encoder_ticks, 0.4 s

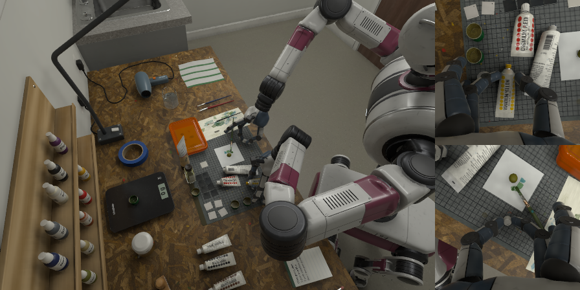R joints 140 3 44 98 111 16 -93, 613 90 28, 19 47 -86, 98 -17 12, 10, tips 0 -15 144, 23 82 143, 0 13 146, -23 84 142. L joints 112 50 74 138 54 100 34, 518 257 25, 37 34 -86, 59 -80 -6, 22, tips 0 21 145, 23 -77 145, 0 -18 146, -23 -78 145. Torso joints 89. Camera 439 703 842, 26 -53 -80, -90 -43 -1
3636,2085,2546,3166,3308,2235,992,10,0,-15,144,23,82,143,0,13,146,-23,84,142,3322,2621,2895,3613,2663,3182,2435,22,0,21,145,23,-77,145,0,-18,146,-23,-78,145,89

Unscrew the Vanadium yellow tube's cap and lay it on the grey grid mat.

3632,2079,2539,3163,3300,2226,1000,0,0,-10,142,23,82,143,0,7,144,-23,84,143,3318,2619,2892,3612,2657,3179,2437,6,0,13,142,23,-78,145,0,-7,141,-23,-78,145,89
